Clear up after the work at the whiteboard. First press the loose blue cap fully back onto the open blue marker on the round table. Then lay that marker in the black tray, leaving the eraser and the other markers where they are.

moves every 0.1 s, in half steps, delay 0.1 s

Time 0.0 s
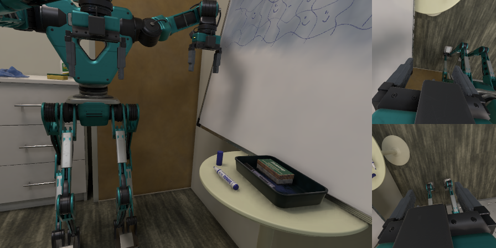C513 R447509381500600500408500461094e376473384 L515500465500600500408500461094e514431537

hold
L502500499
L504502496498500501500
L513504489496498502500e511518499
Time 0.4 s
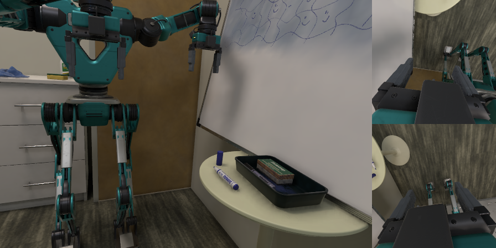C513 R447509381500600500408500461094e376473384 L515500465500600500408500461094e514431537

L521506483496498500500e519534497
L529512477494498501500e524544495
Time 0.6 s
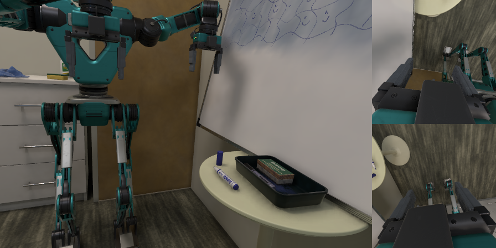C513 R447508381500600500408500461094e376473384 L516500464500600499408499460094e515433537

L534516470492496502500e528554489
L539520465492496502500e531562481
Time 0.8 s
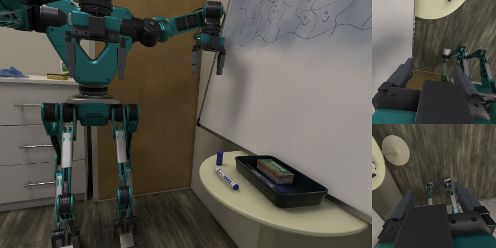C513 R447509381500600500408500461094e376473384 L519501461499600496409498460094e517438536

L540526460492496502500e531568473
L541532453493496504500e532574466
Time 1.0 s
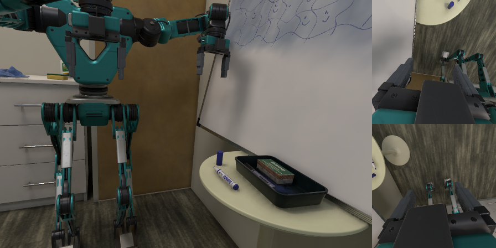C513 R447509381500600500408500461094e376473384 L524504457498600493409496458094e521444534

L538536446495496503500e533580455
L533540441
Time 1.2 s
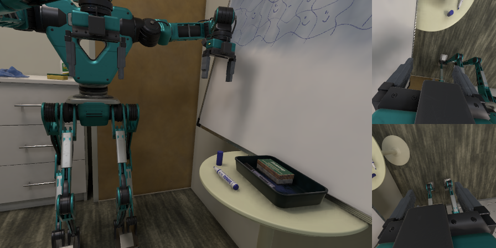C513 R447508381500600500408500461094e376473384 L528507452497599490410493457094e524453531

L526544436500498500500
L518546433501500502500e518572424
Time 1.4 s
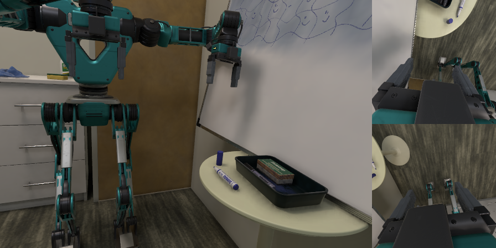C513 R447509381500600500408500461094e376473384 L532511445496599489410492456094e528462525

L510542430503500501500e511562423
L502538428504502498500e506554417
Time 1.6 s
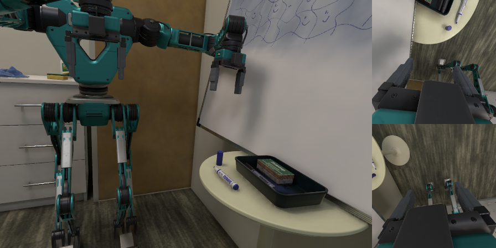C513 R447509381500600500408500461094e376473384 L534515440496599490411491456094e530470516

L494536429505504497500e500544420
L490530434507504496500
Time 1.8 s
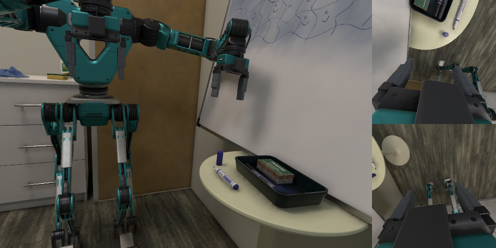C513 R447509381500600500408500461094e376473384 L534521430495600492410492456094e530477507

L487524442507504496500
L485518447506504495500
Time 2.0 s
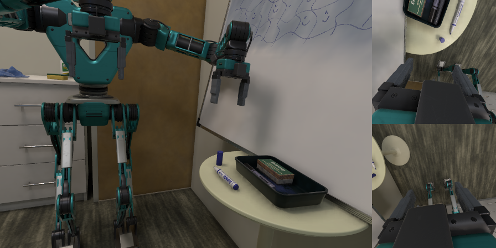C513 R447509381500600500408500461094e376473384 L533524422496600495410494458094e530481498

L487512455504504494500
L488508466504504496500
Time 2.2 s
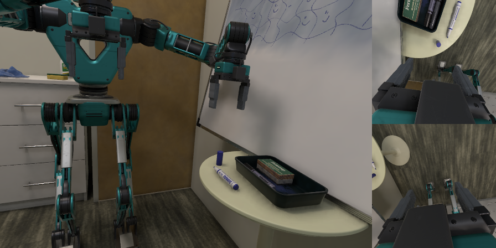C513 R447509381500600500408500461094e376473384 L532527416498600498409497459094e528484490

L490506476
L495502485501500497500
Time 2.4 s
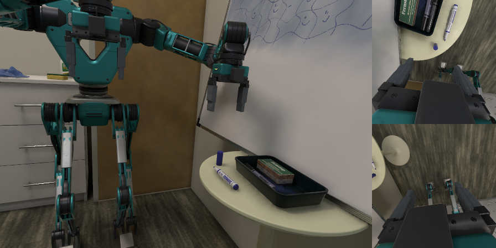C513 R447509381500600500408500461094e376473384 L531527413499600499408499460094e527485485

hold
hold
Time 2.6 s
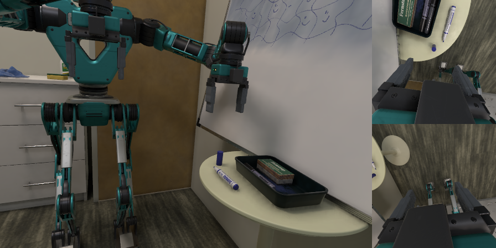C513 R447509381500600500408500461094e376473384 L530528411500600500408500461094e527485483

hold
R500504500 L498506501
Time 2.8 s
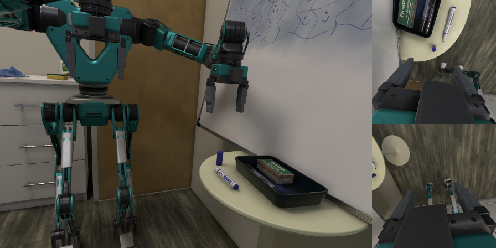C513 R447509381500600500408500461094e376473384 L530528411501600500408501461094e527485483

R500516500e500518500 L498518501e501516502
R500534500e500534500 L500534500e500534500
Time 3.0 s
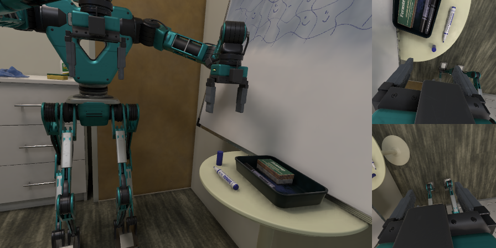C513 R447509381500600500408500461094e376473384 L530528411501600500408500461094e527485483

R500546500e500542500 L502544499e500542500
R500550500e498546501 L500550500e500544500
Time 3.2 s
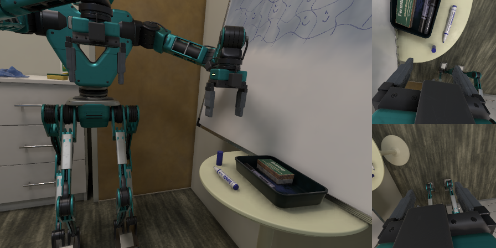C513 R447511381500600500408500461094e376477384 L529531411501600500408500460094e527489483

R500548500e498546501 L500548500e500544500
R500542500e500542500 L500542500e500542500
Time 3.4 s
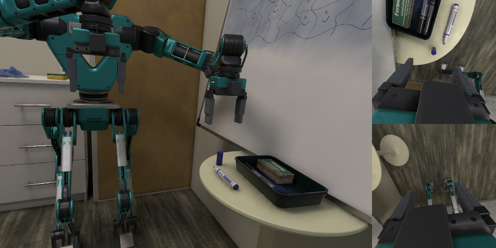C513 R447518381500600500408500461094e376482384 L529538411501600500408500461094e527494483

R500536500e500538500 L500536500e500540500
R500526500e502532499 L500526500e502536499
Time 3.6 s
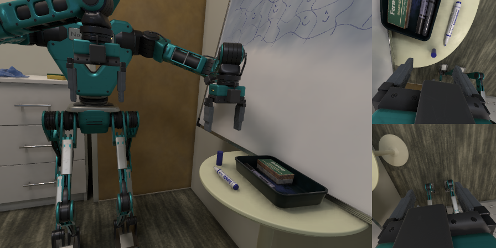C513 R447523381500600500408500461094e376487384 L529543411501600500408500461094e527499484

R500512500e500520500 L500512500
Re500504500
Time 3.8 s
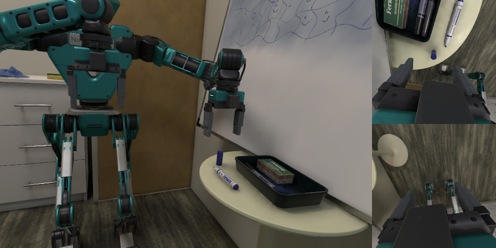C513 R447527381500600500408500461094e376491384 L529546411500600500408500461094e527503483

hold
hold
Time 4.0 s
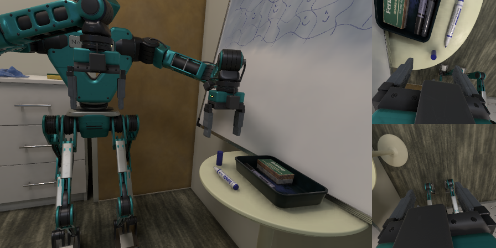C513 R447527381500600500408500461094e376491384 L529546411501600500408500461094e527503483

hold
R509504500507508496460e500498500 L500504500500490500460
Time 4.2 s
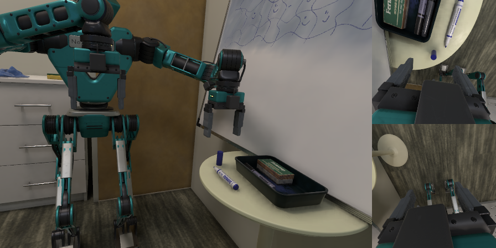C513 R447527381500600500408500461094e376491384 L530546411501600500408500460094e527503483

R518508500512514492460e502494499 L500508500500480500460
R527512500517520489460e503500501 L500514500500472500460
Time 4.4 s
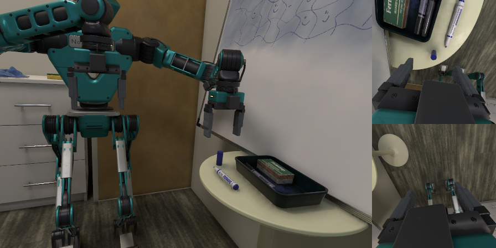C513 R448527381501600502407502463094e376491384 L530546411501600500409500458094e527503483

R531514500521524488463 L500522500500468500460
R534514501522526485500 L500544500500476500460
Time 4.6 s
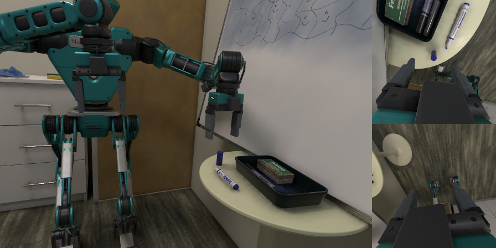C513 R451528381505600508405507470078e377491384 L530548411501600500414501448082e527504484

R534514501522526485500 L500560500500488500500
R533512499521524488500 L501556502
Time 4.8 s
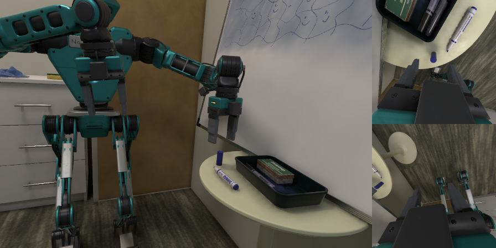C513 R454530381510599514403513478064e377493385 L530550411501600500419500441068e526506484

R529510499519522488500 L500540500500498500500
R522506500514516488500 L500522500
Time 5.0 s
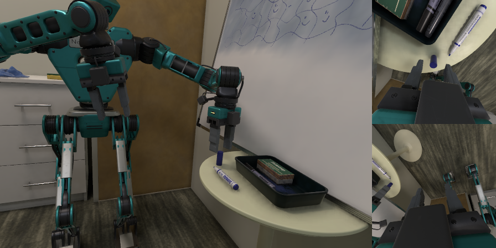C513 R458531381518596522402520492050e378495385 L530559411500600500421501439046e525508484

R515506499510510493500
R509502500
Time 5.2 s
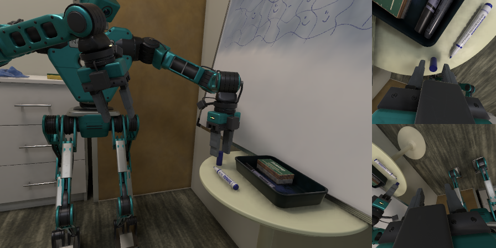C513 R460532381523594526403524498050e378497386 L530561411501600500422501438042e525509484

hold
hold
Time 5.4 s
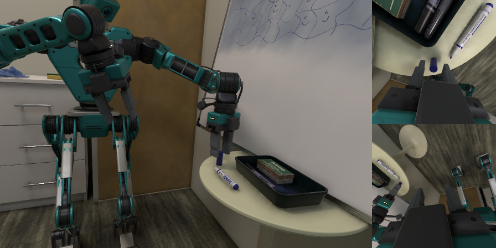C513 R462532381526593528403526502050e379498386 L530562411501600500421501438042e525509484

R500500500500502500500
hold
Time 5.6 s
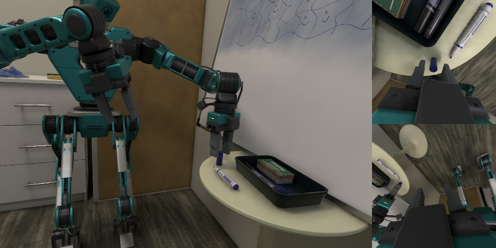C513 R462532381526593528403526502050e379497386 L530562411501600500421501438042e525509484

hold
L500500500500500500460
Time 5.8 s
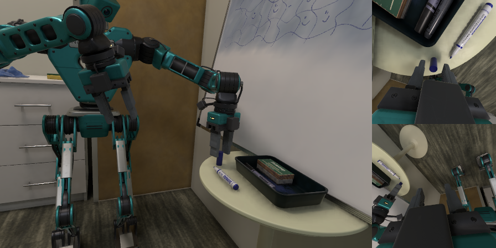C513 R462532381526593528403526503050e379498386 L530562411501600500421501438042e525509484

L500500500500500500460
L500500500500500500461
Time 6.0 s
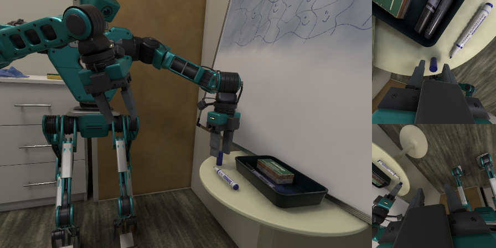C513 R462532381526593528403526503050e379498386 L530562411501600500421501438039e525509484

hold
hold
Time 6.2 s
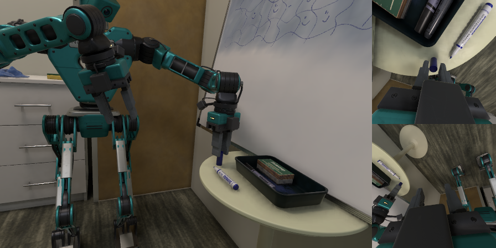C513 R462532381526593528403526503050e379498386 L530562411501600500421501438021e525509484

hold
R500502500 L499496498498500501500
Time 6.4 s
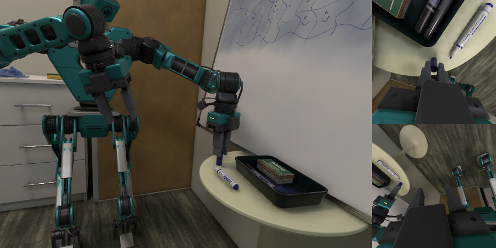C513 R462532381526593528403526503050e379498386 L530562411501600500421501438018e525509484

R509504500504506496500 L496478496491500504500
R521508501512512492500 L489458492483500506500
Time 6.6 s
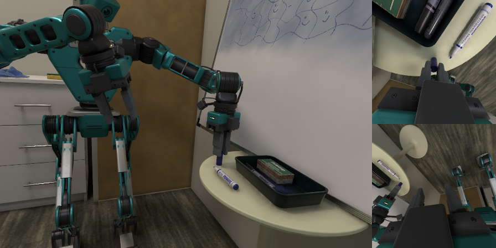C513 R462532381526593528403526503050e379498386 L530561411501600500421500438017e525509484

R530512501517518489500 L475454481476500510500
R534514501519524488500 L459462471470500512500
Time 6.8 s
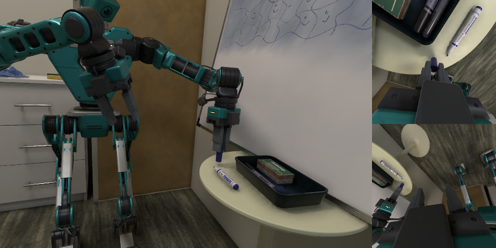C513 R464533381530591530405529509050e379499387 L528557410498600493421494438017e526508487

R537514502521526488500 L447472464467500514500
R538512501520524486500 L439480457467500514500
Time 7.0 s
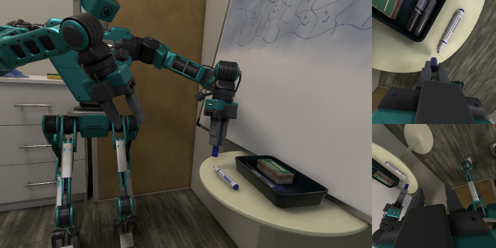C513 R468535381537587534407532519050e380501388 L524552407494598482422484440017e526508490

R538512499520524486500 L436484456469500513500
R537512498520524486500 L435482458467502514500
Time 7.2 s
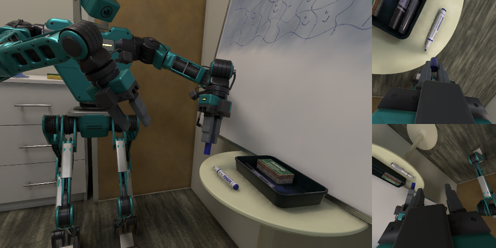C513 R472536381544582537411534530050e381504389 L517550402488595470423472442017e526509491

R537512498520524486500 L436482460467500514500
R538514499521524488500 L438482459469500513500
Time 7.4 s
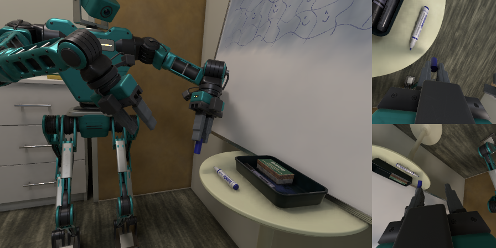C513 R477538381552576538416536541050e381507390 L510548397483589458425461447017e525511493

R535512498521522488500 L443482461470500512500
R530512497516520488500 L448484467472500511500e493514504
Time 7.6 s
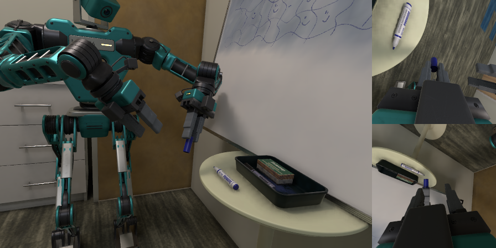C513 R480539381558572539421537549050e382509392 L505547394480584450427454451017e524513493

R521508498512516492500 L461488475478500509500
R515506499508512494500 L473492482485500505500
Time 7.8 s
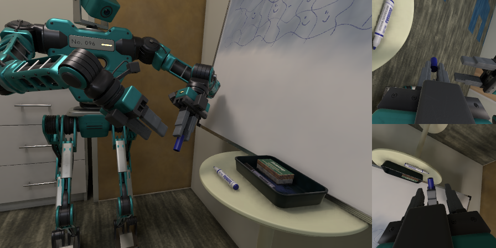C513 R484540381565565539429536560050e383512393 L497544389476576439429443458017e524515494

R509504500504506496500 L487496491
L495498498
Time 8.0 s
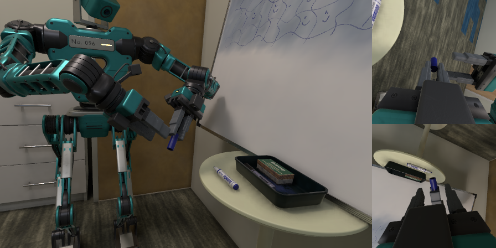C513 R486541381569562538432535564050e383513394 L494543387474571435431439461017e523516494

hold
hold
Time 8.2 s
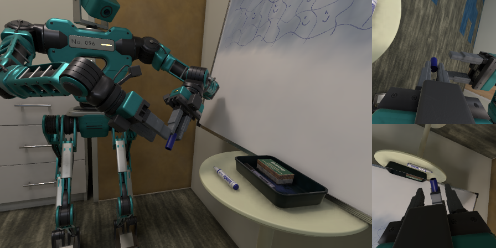C513 R486541381569561538433535565050e383514394 L493543387474571434431439462017e523517494

R512508505
R524518513
